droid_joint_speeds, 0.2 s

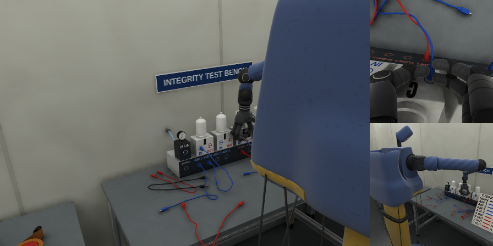R joints 83 53 -107 94 -65 -9 43, 768 -415 143, 8 0 -100, 4 100 0, 4, tips 0 -15 159, 15 11 159, -15 12 161. Torso joints 933. Base. Camera -361 719 799, 79 -52 -32, -57 -82 -6

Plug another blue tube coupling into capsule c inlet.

[-0.01, -0.02, 0.00, -0.03, 0.03, -0.05, -0.02, 1.00, 0.000, 0.000, 0.000, 0.000, 0.000, 0.000, 0.000, 0.000, 0.000, 0.000, 0.000, 0.000, 0.00]
